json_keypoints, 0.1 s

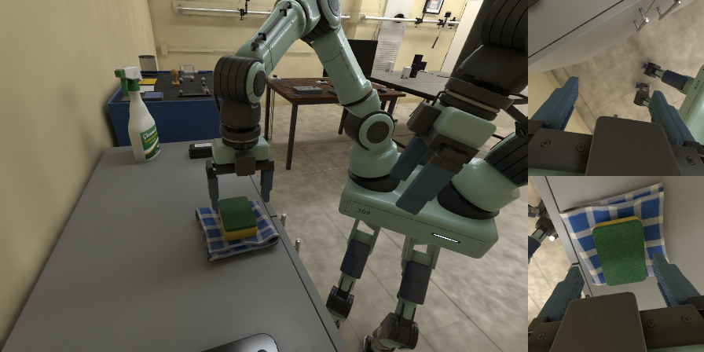R 337 -350 84, 0 0 -100, 71 -71 0, 93. L 294 -82 182, 10 -24 -97, -99 -12 -7, 94. Camera 673 -137 382, -76 -37 -53, -46 89 4
{"right": {"points": [336.4, -350.3, 203.6, 297.1, -310.6, 83.4, 376.7, -390.2, 83.8]}, "left": {"points": [282.1, -52.5, 298.3, 237.3, -88.7, 178.6, 350.0, -74.4, 186.3]}}

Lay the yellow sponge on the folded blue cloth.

{"right": {"points": [298.4, -333.9, 250.6, 258.3, -293.6, 130.5, 338.9, -374.3, 130.7]}, "left": {"points": [281.8, -52.1, 298.4, 237.0, -88.3, 178.7, 349.7, -74.1, 186.4]}}
